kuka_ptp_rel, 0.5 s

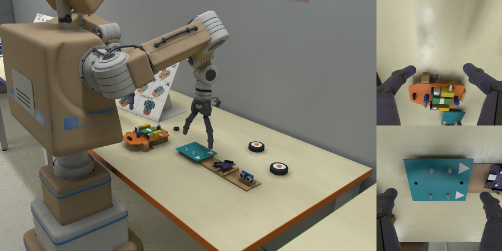R joints 112 7 -128 87 -56 28 -99, 407 -153 70, -12 0 -99, -4 -100 0, 126, tips 0 -74 146, 0 73 146. L joints 109 41 -107 133 -67 3 10, 304 205 99, 2 -17 -98, 99 14 0, 74, tips 0 46 146, 0 -45 147. Torso joints 422. Base. Camera -373 -1062 613, 58 72 -38, 78 -63 1

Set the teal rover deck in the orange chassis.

R: PTP_REL {A1 -0.17, A2 -0.99, A3 -0.50, A4 -1.36, A5 0.02, A6 0.79, A7 -2.26}
L: PTP_REL {A1 1.61, A2 4.96, A3 -0.47, A4 2.47, A5 -2.00, A6 0.79, A7 -0.73}
L: GRIP(75.1)
